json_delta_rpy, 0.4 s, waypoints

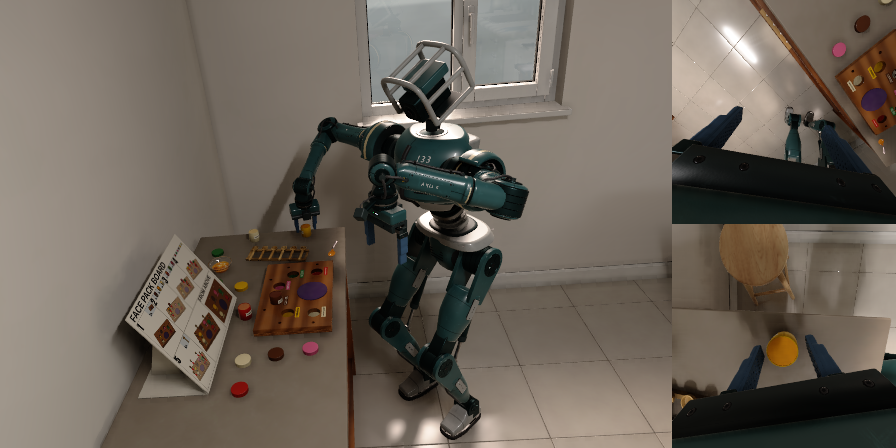R 283 -449 36, -8 -24 -97, -94 33 0, 58. L 470 299 351, 0 0 -100, 0 -100 0, 110. Base. Camera 1138 1156 1017, -46 -75 -47, -82 57 -9

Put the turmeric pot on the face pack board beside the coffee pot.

{"right": {"position": {"x": -0.2, "y": -0.3, "z": -3.4}, "rotation": {"roll": -0.1, "pitch": -0.1, "yaw": 0.0}}, "left": {"position": {"x": 0.0, "y": 0.1, "z": 0.0}}, "base": {"forward": -0.1, "left": 0.0, "turn_left": 0.0}}
